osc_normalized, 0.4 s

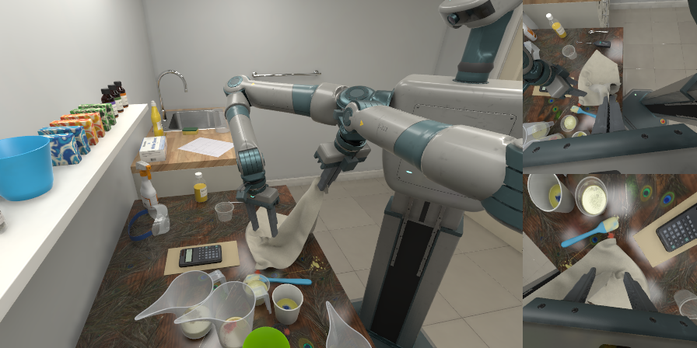R 256 -433 917, -12 12 -99, 0 -99 -12, 66. L 192 -271 1111, -25 -36 -90, -82 57 0, 2. Camera 862 -38 1508, -73 -50 -46, -56 83 0

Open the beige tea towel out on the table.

[0.211, 0.043, -0.277, -0.134, -0.123, -0.092, -0.03, 0.000, 0.000, 0.000, 0.000, 0.000, 0.000, 0.93]
